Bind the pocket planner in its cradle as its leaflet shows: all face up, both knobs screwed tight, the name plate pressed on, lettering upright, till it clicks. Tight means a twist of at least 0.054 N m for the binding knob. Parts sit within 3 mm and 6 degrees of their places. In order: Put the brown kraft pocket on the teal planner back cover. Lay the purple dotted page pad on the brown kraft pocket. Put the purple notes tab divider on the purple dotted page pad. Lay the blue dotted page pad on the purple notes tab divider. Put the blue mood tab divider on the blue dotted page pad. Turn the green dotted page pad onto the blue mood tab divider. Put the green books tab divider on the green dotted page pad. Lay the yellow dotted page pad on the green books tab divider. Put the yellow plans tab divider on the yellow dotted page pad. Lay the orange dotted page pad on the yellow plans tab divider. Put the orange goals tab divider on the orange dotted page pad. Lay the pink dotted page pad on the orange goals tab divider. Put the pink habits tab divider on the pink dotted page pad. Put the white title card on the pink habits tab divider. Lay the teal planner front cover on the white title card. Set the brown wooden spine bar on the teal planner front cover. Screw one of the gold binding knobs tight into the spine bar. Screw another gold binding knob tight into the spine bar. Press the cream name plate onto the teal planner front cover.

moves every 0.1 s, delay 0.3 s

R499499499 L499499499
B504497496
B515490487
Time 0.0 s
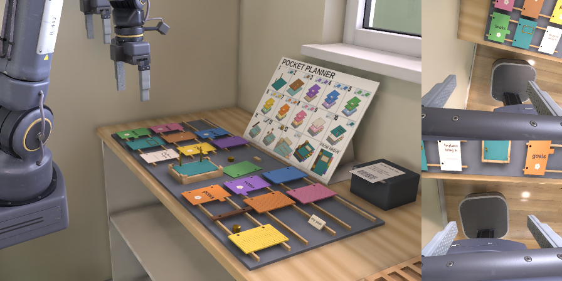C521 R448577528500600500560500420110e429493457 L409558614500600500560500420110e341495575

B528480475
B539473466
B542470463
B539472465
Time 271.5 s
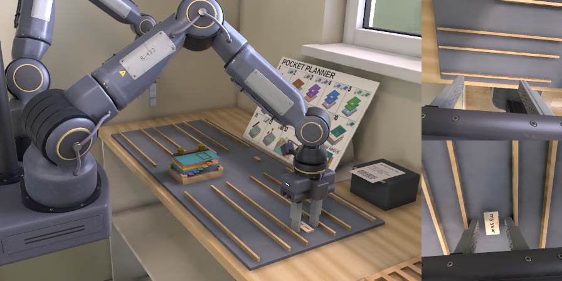C521 R548638477500600500587500549040e489530493 L445604604500600499549500413085e387497581

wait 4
R500498500
R500493500
R499485500
R496471503
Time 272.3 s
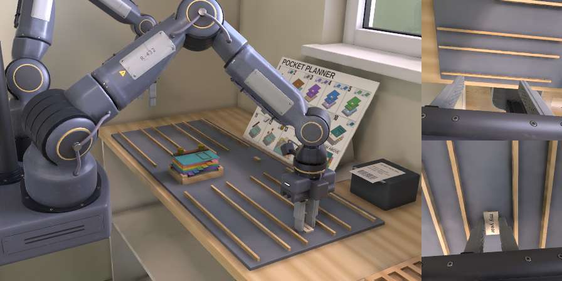C521 R548638477500600500587500549021e489530493 L445604604500600499549500413085e387497581

R492461508
R483461519e473478513
R475468529e467483522
R469480537
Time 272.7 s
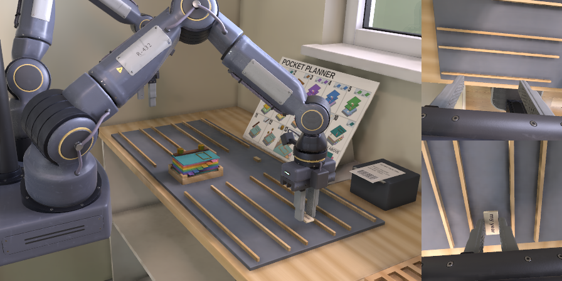C521 R548630478500600500587500549021e486526493 L445604604500600500549500413085e387497581

R466491540
R464498543
R464500544
R464500543
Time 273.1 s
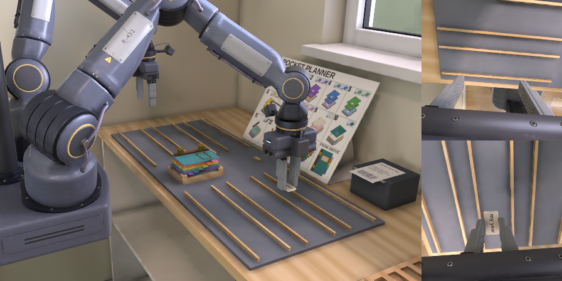C521 R537618491500600500587500549021e473518500 L445604604500600499549500413085e387498581

R463499544
R463499543
R464499544
R464500543
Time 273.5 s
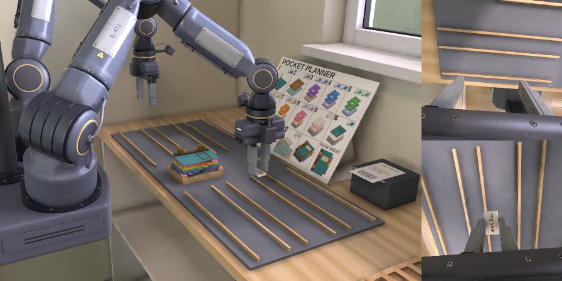C521 R523618509500600499587500549021e459516509 L445604604500600499549500413085e387498581

R464500544
R463500543e470503511
R464499542
R468500538
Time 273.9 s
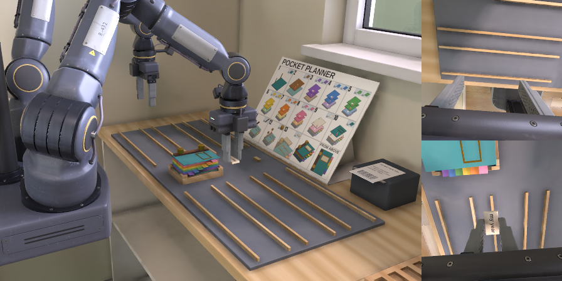C521 R508618527500600499587500549021e445516516 L445604604500600499549500413085e387498581

R475502529
R484506518
R492510508
R498507502
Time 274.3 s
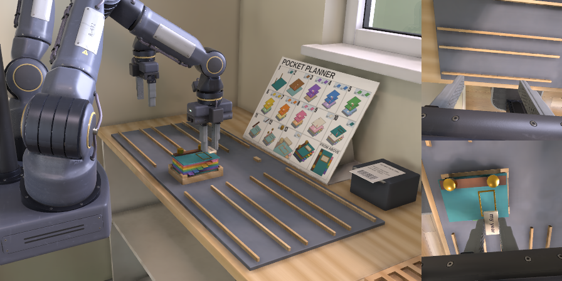C521 R495618542500600499587500549021e432518521 L445604605500600499549500413085e388497581

hold
hold
hold
hold
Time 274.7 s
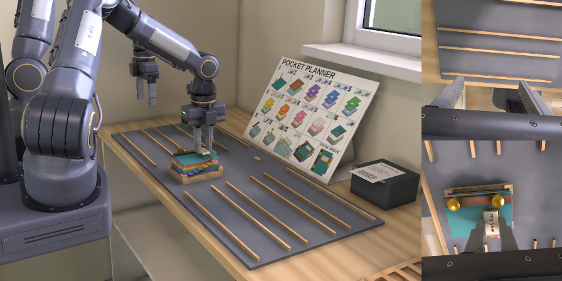C521 R491622548500600499587500549021e430521523 L445604605500600499549500413085e388497581

hold
R501500498
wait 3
R499500498
R500502498
